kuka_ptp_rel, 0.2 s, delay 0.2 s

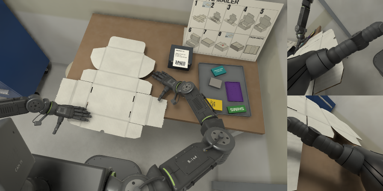R joints 65 53 -92 73 139 -29 -71, 585 -248 779, 13 23 -96, 62 74 26, 81, tips 103 1 26, 22 121 81, 3 128 86, -15 122 82, -33 105 70. L joints 50 72 -89 121 99 -31 -58, 331 169 767, 2 -15 -99, -9 98 -15, 81, tips 103 -2 27, 23 -122 80, 2 -133 80, -15 -123 80, -33 -104 71. Torso joints 680. Base. Camera 124 -215 1652, 41 6 -91, 17 -98 1

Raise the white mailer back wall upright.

R: PTP_REL {A1 -0.14, A2 -6.37, A3 2.06, A4 -8.22, A5 0.37, A6 -6.97, A7 -3.65}
L: PTP_REL {A1 0.01, A2 0.02, A3 -0.02, A4 0.06, A5 -0.10, A6 0.02, A7 0.09}
L: SET_middle({middle_x 0.5, middle_y 1.9, middle_z 2.2})
